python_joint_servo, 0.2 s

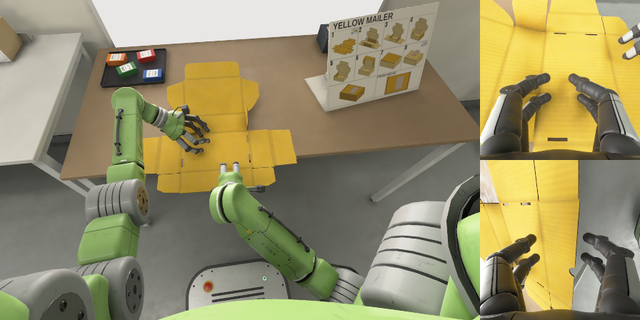R joints -45 -35 42 103 122 104 12, 407 -21 754, 57 -3 -82, -82 4 -58, 72, tips 18 -44 147, 18 44 147, -18 44 147, -18 -44 147. L joints 4 14 47 31 85 -119 37, 578 56 770, -4 -71 -71, -100 6 1, 27, tips 19 20 147, 18 -23 147, -18 -22 146, -18 38 147. Torso joints 602. Base. Camera 96 -9 1432, 49 -7 -87, -13 -99 0
right.servo_j([-0.791, -0.605, 0.729, 1.802, 2.125, 1.811, 0.212])
right.gripper.move(0.072)
right.move_thumb(0.018, -0.044, 0.147)
right.move_index(0.018, 0.044, 0.147)
right.move_middle(-0.018, 0.044, 0.147)
right.move_ring(-0.018, -0.044, 0.147)
left.servo_j([0.069, 0.239, 0.823, 0.539, 1.490, -2.080, 0.643])
left.gripper.move(0.027)
left.move_thumb(0.019, 0.020, 0.147)
left.move_index(0.018, -0.023, 0.147)
left.move_middle(-0.018, -0.022, 0.146)
left.move_ring(-0.018, 0.038, 0.147)
torso.move(0.602)
base.move(0.000, 0.000, 0.000)

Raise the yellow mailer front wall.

right.servo_j([-0.753, -0.573, 0.719, 1.773, 2.155, 1.784, 0.194])
right.gripper.move(0.073)
right.move_thumb(0.018, -0.045, 0.147)
right.move_middle(-0.018, 0.045, 0.146)
left.servo_j([0.068, 0.265, 0.778, 0.533, 1.468, -2.045, 0.601])
left.gripper.move(0.021)
left.move_thumb(0.019, 0.018, 0.147)
left.move_index(0.018, -0.019, 0.146)
left.move_middle(-0.018, -0.019, 0.147)
left.move_ring(-0.018, 0.026, 0.147)
